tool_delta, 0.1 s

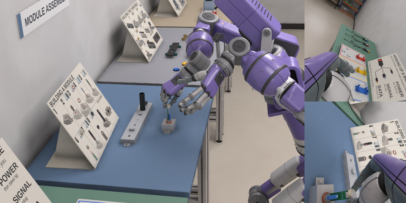R 25 877 1898, -28 90 32, -80 -4 -60, 7, tips 15 30 125, 16 61 126, 7 44 68, -10 41 60. L 61 616 1408, -89 43 13, 2 -26 96, 96, tips 15 12 123, 21 -106 124, 4 -106 125, -13 -107 122. Base. Camera 988, -2 41 91, 100 5 0

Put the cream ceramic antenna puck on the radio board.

R500500499500500500503t500498500i500503500m500500500r500500500
